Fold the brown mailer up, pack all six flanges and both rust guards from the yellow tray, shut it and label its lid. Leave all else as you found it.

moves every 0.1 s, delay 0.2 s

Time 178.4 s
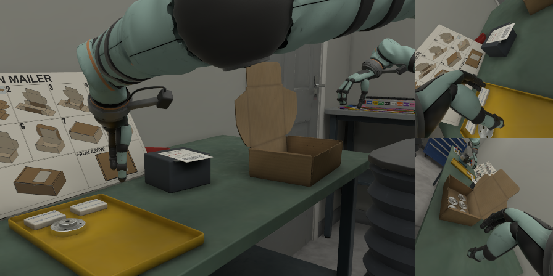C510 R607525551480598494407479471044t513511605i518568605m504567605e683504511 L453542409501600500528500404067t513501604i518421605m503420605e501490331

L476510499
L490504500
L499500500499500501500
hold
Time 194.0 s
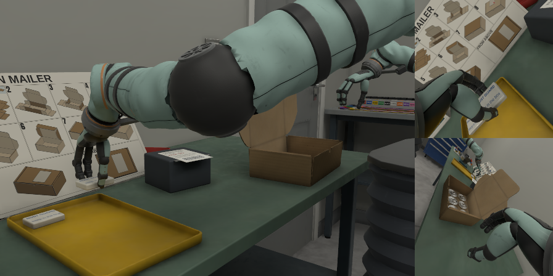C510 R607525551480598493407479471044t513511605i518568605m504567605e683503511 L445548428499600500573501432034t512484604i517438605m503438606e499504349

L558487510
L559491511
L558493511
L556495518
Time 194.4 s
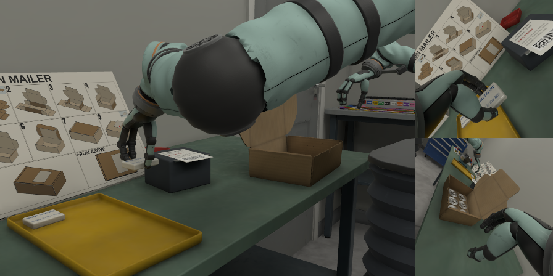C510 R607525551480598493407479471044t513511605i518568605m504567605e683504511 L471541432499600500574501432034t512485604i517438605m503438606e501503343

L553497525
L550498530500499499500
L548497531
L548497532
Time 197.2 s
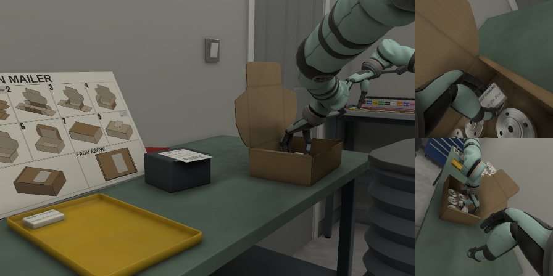C510 R607525551480598493407479471044t513511605i518568605m504567605e683503511 L560559523500600500574500433034t513485604i518438605m504438605e551493440

Lt501483496i500511497m500507498
Lt500494499i500504499m500502499
Lt500501500i500499500m500499500
Lt500501500i500498500
Lt500501500i500498500m500498500
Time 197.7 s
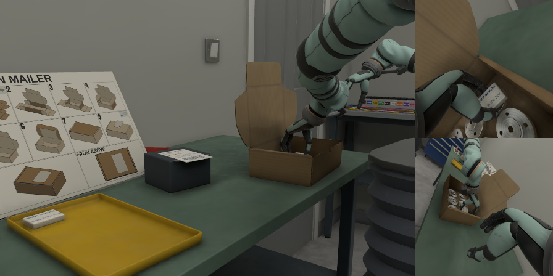C510 R607526551480598493407479471044t513511605i518568605m504567605e683503511 L560559523500600500574500433037t512486604i518437605m504437605e551493440

Lt500502500i500498500m500497500
Lt500505500i500495500m500494500
Lt500509500i500491500m500491500
Lt500507500m500493500
Lt500504500
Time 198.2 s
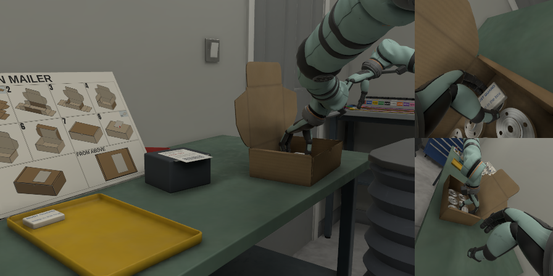C510 R607526551480598493407479471044t513511605i518568605m504567605e683503511 L560560523500600500574500433048t512491604i518431605m504431605e551493440

Li500499500
hold
Lm500499500
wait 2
L499496498m500498500
L499492498
L499484498e494490504
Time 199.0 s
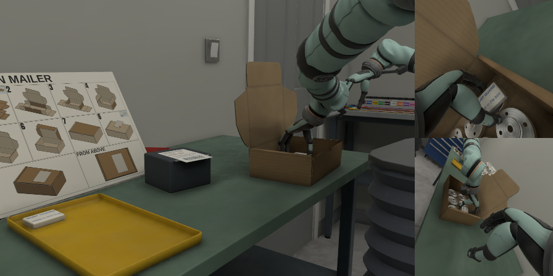C510 R607525551480598493407479471044t513511605i518568605m504567605e683503511 L560559523500600500574500433056t512495604i518427605m504427605e550493440

L499475497e488482505
L495466492m499500500
L490461483m500501500
L481470467500499500500
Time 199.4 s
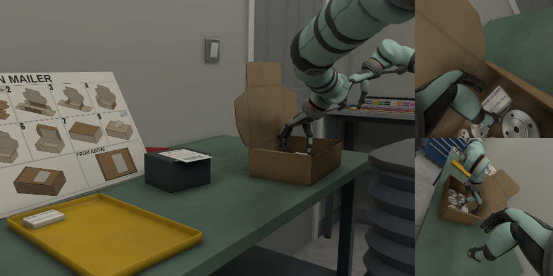C510 R607526551480598493407479471044t513511605i518568605m504567605e683504511 L560554523500600500574500433056t512495604i518427605m504426605e547488441

L473484452
L468492443
L466495439
L466496438
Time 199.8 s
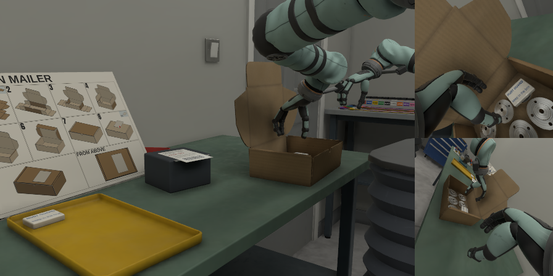C510 R607526552480598493407479471044t513511605i518568605m504567605e683503511 L552542510500600501575501434056t512495604i518427605m504426605e525483434

L467495439498499500500
L466496441
L463498443
L456498449
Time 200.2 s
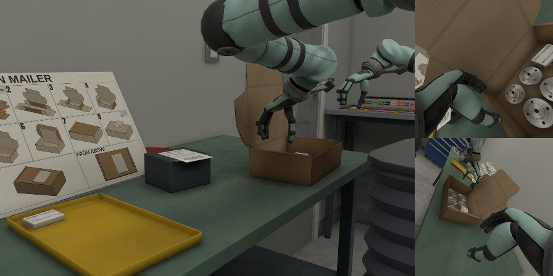C510 R607525551480598493407479471044t513511605i518568605m504567605e683504511 L536539481500600502575501434056t512495604i518427605m504426605e499480410

L450499454499499500500e476488440
L446500457e481485437
L445500459499499500500
L444499460
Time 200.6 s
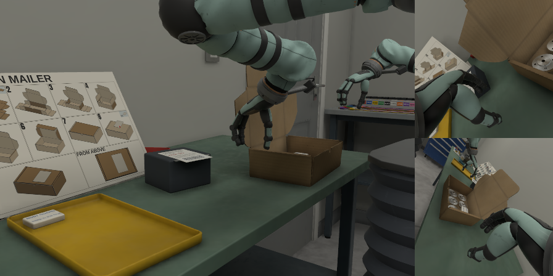C510 R607525551480598493407479471044t513511605i518568605m504567605e683503511 L516539459500600501575501434056t512495604i518427605m504426605e488475383

L444498461
L443499461
L443499461500499500500
L444498460e509480464
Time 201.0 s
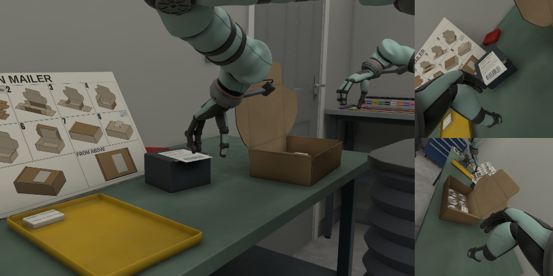C510 R607525551480598493407479471044t513511605i518568605m504567605e683504511 L491539442500600500576500435056t512495604i518427605m504426605e488468357

L445498460
L445499462500499500500
L445501464
L443505473
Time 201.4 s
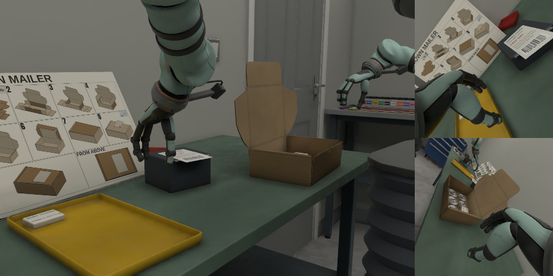C510 R607526551480598493407479471044t513511605i518568605m504567605e683504511 L470539427500600500576500435056t512495604i518427605m504426605e492462345

L441509483
L440514493
L443515499
L458512501
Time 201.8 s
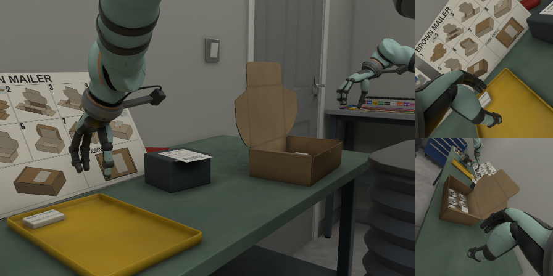C510 R607525551480598494407479471044t513511605i518568605m504567605e683504511 L444542415501600500577499436056t512495604i518427605m504426605e492462343

L476508502
L490503501
hold
L501499500500500501500
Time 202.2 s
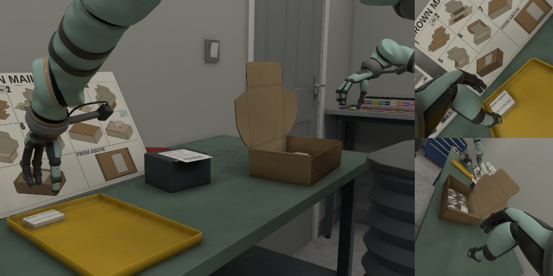C510 R607525551480598494407479471044t513511605i518568605m504567605e683504511 L425548414501600500577499436056t512495604i518427605m504426605e489470353

hold
L501499501
L501499501e501508499
Le503516494
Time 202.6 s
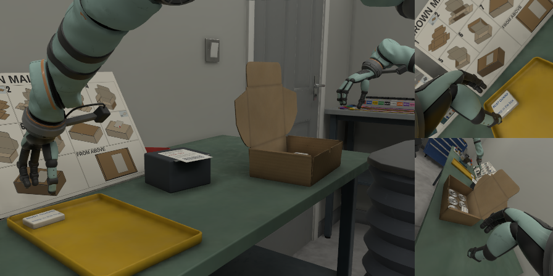C510 R607525551480598494407479471044t513511605i518568605m504567605e683504511 L424548415500600500577500436056t512495604i518427605m504426605e489471354

Le504520492
Le504524493
Le505525495
Le506526496
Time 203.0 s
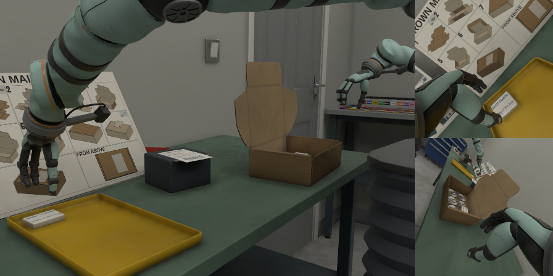C510 R607525551480598493407479471044t513511605i518568605m504567605e683504511 L425548415500600500577500436056t512495604i518427605m504426605e490479351

Le507527498
Le507528500
Le508529502
Le509531506
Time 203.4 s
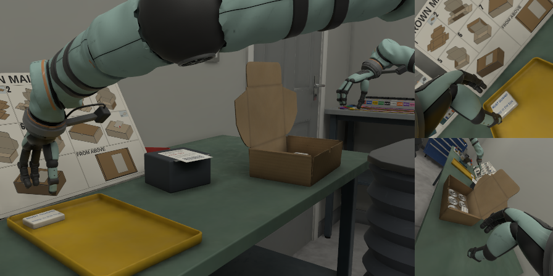C510 R607525551480598493407479471044t513511605i518568605m504567605e683504511 L424548415501600500577500436056t512495604i518427605m504426605e493487349

Le511530509
L501498500e511530513
Le512530517
Le512529521
